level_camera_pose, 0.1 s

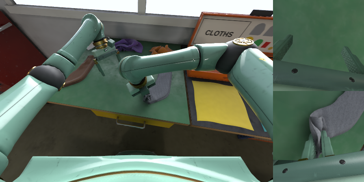R 47 427 260, 30 95 12, 87 -32 37, 13. L -137 403 409, 26 91 -33, -77 -1 -64, 109. Base. Head 0 57. Camera 1280, 0 84 54, 100 0 0
R512607315530595512587468537013 L466601352526591467423499436109 B500500500 E500500

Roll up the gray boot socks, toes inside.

R510610314543588518581453535012 E501500
